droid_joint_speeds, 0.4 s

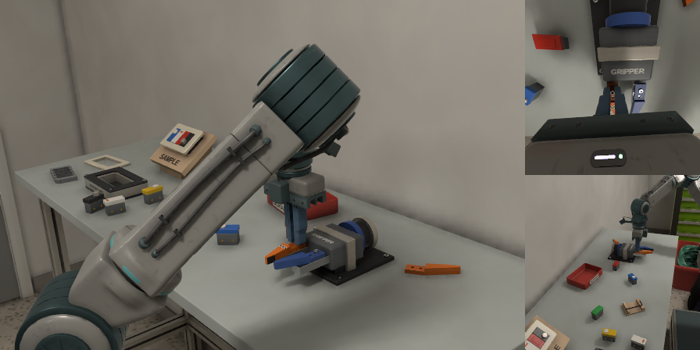R joints 41 48 78 107 -51 69 -123, 526 96 73, 1 0 -100, -5 -100 0, 7. Torso joints 455. Camera -204 -649 550, 63 71 -33, 73 -68 -7

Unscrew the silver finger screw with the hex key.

[0.00, 0.00, 0.00, 0.00, 0.00, 0.01, -0.02, 0.80, 0.000]
